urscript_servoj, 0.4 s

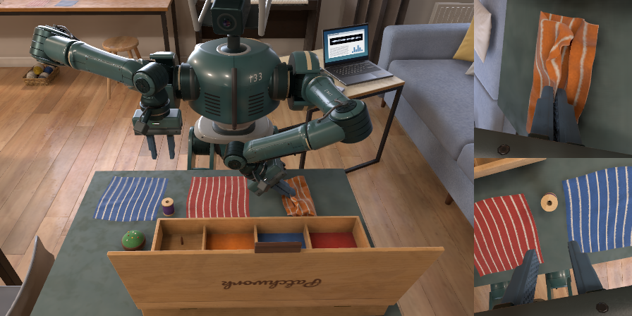R joints 143 50 -119 127 -56 83 -114, 324 -187 182, 0 0 -100, 0 -100 0, 35. L joints 100 11 -116 116 -81 112 -78, 315 159 29, 0 75 -66, 0 -66 -75, 3. Torso joints 254. Base. Camera 1060 -9 746, -79 1 -62, 2 100 0
servoj([2.4988, 0.8671, -2.0835, 2.2088, -0.9764, 1.4489, -1.9882]) # right
rq_move(175) # right
servoj([1.7502, 0.1947, -2.0159, 2.0225, -1.4122, 1.9589, -1.3573]) # left
rq_move(249) # left
set_torso([0.254])
set_base([0.000, 0.000, 0.0000])

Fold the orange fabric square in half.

servoj([2.4968, 0.8679, -2.0854, 2.2114, -0.9797, 1.4453, -1.9872]) # right
servoj([1.7439, 0.1691, -2.0419, 2.0038, -1.4134, 1.9502, -1.3533]) # left
rq_move(244) # left
set_torso([0.256])
set_base([0.000, 0.000, -0.0002])
